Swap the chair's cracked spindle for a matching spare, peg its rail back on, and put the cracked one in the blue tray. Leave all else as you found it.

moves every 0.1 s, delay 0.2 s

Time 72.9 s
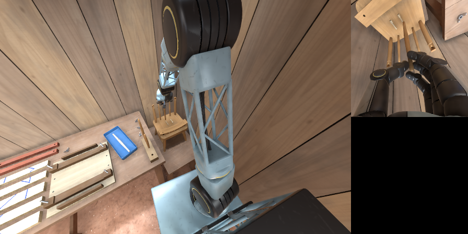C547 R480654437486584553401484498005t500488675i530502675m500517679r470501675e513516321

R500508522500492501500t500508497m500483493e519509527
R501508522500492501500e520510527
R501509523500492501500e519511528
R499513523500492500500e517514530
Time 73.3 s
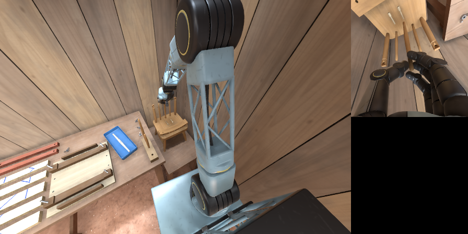C547 R480657445481584551402484489005t500488675i530502675m500517679r470501675e518519329

R497515523501494500500e514515529
R495515520501496501500e508515525
R494514516e503513521
R495514513
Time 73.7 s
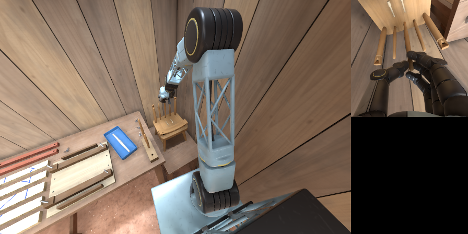C547 R479663455475584549404485478006t500487675i530502675m500517679r470501675e525526343

R496511510
R497506505500500500500
hold
hold
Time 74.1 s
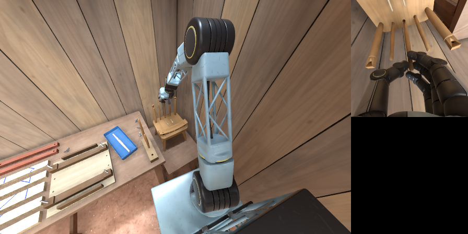C547 R477668461474584549404484477006t500487675i530502675m500516679r470501675e524530349

hold
hold
hold
R501500499
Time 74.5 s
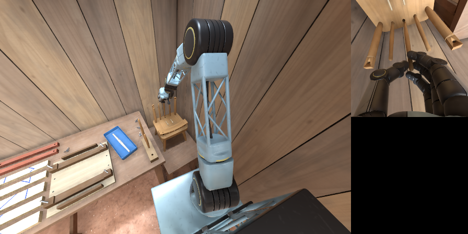C547 R477668461474584548404484477006t500487675i530502675m500516679r470501675e524530349

R502501499
R503502499
R503503499
R502503499
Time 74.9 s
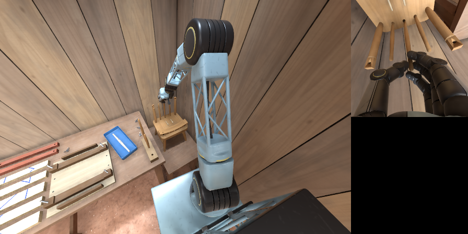C547 R478669460474584549404484477006t500487675i530502675m500516679r470501675e524530349

R501504499
R500505499
R500505500
R500505500
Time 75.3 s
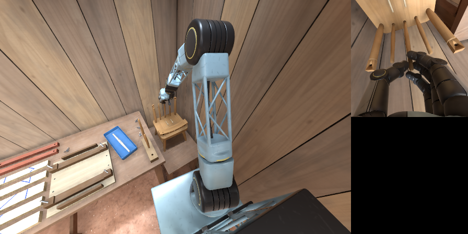C547 R478670460474584548404484477006t500487675i530502675m500516679r470501675e525530350

R500505500
R500505500t500508497m500482493
R499505500
R498505500
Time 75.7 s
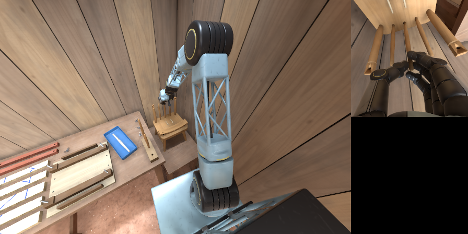C547 R478673460474584548404484477006t500487675i530502675m500516679r470501675e525531351

R497505500
R498505500
R499505500
R500505500
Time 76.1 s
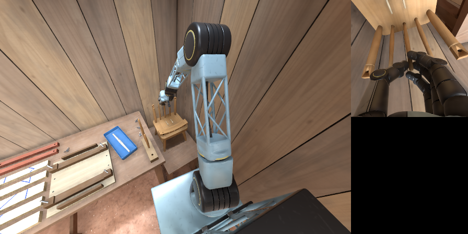C547 R477675460474584549404484477005t500487675i530502675m500516679r470501675e524533353

R500506499
R500506499
R500505500
R500504501
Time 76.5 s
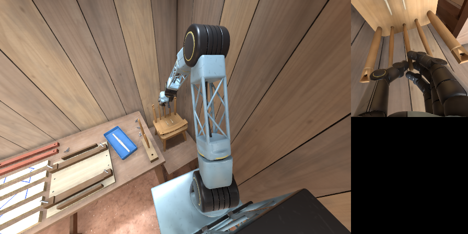C547 R477678460475584548404484477005t500487675i530502675m500516679r470501675e524534355

hold
R500501500
hold
hold
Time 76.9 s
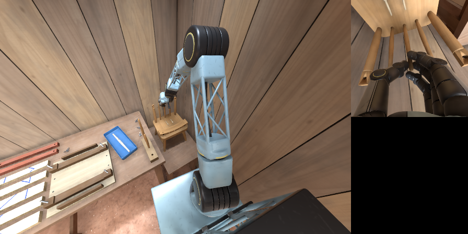C547 R477679460475584549404484477005t500487675i530502675m500516679r470501675e525535355

Rt500505498m500489496
Rt500501500m500498500
Rt500499500i500501500m500501500r500501500
hold
Rt500499500i500502500m500500499r500502500
Rt500499500i500502500m500500499r500502500
Rt500495499i500505500m500504499r500505500
Rt500490500i500513502m500507500r500514502
Rt500490500i500515502m500508500r500516503
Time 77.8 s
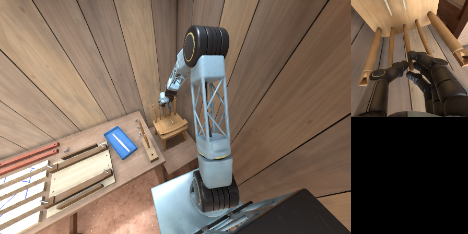C547 R477679460474584548404484477010t500485676i530504675m500519679r470502675e525535355

Rt500494501i500513502m500504500r500514503
Rm500500499
Ri500504501m500497500r500505501
R500496500m500497500
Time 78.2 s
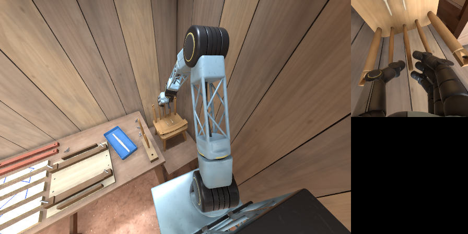C547 R477679460474584548404484477026t500476676i530519677m500525678r470518677e525535355

R501486499m500497500
R502478496499502500500t500497500i500503500m500501500r500504500
R504478489497507501500t500494500i500507500m500505500r500507500
R505489481494513501500t500491500i500510500m500509500r500510500
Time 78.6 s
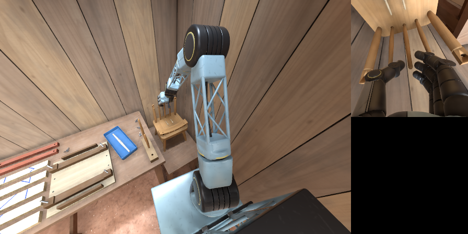C547 R477675460475584549404484477023t500476676i530521678m500522678r470521678e524532352

R507509475490519501500t500489500i500512500m500511500r500511500e467494482
R508525472488523502500t500488500i500512500m500512500r500512500e465502491
R510532472488525502500t500487500i500512500m500512500r500512500e462506496
R510531472488525501500t500488500i500511500m500512500r500511500e461508497
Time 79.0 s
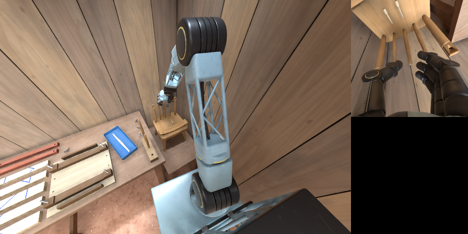C547 R480674451482588544402480500041t500467676i530532678m500532678r470532678e513529345

R508529472488525501500i500508500r500508500e463511498
R508530472487525501500e466513500
R508529474487525502500e470514503
R508530474487524502500
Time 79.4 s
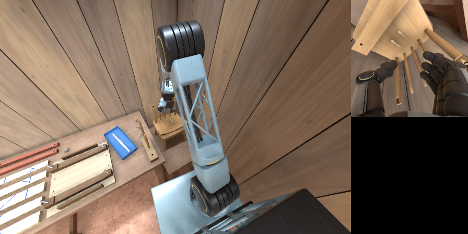C547 R484687439493594533410480539066t500455676i530544678m500544678r470544678e499533345

R509530473488524502500
R510530473488524501500
R509528474489522501500
R506525478490518502500
